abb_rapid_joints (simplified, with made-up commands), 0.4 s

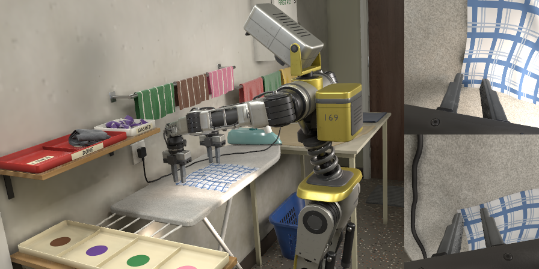R joints 70 24 -76 56 72 -84 -60, 571 -199 900, 0 0 -100, -100 -1 0, 28. L joints 81 4 -103 41 94 -75 -52, 577 67 901, 0 0 -100, -100 0 0, 28. Torso joints 480. Base. Camera -519 1483 1513, 55 -80 -24, -84 -54 -10
T_ROB_R: MoveAbsJ [70.1,24.1,-76.1,55.6,71.8,-84.3,-60.2], v10, fine, tool0;
T_ROB_R: g_MoveTo 27.6;
T_ROB_L: MoveAbsJ [81.2,3.8,-102.6,41.1,94.1,-74.5,-52.0], v10, fine, tool0;
T_ROB_L: g_MoveTo 27.8;
Set_torso [480.3];
Set_base [0.0,0.0,0.0];

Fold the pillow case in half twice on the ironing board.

T_ROB_R: MoveAbsJ [69.8,22.9,-76.1,53.2,71.6,-83.5,-60.8], v30, fine, tool0;
T_ROB_L: MoveAbsJ [80.1,3.8,-102.7,40.9,93.6,-73.7,-51.8], v30, fine, tool0;
Set_base [0.1,0.0,0.0];
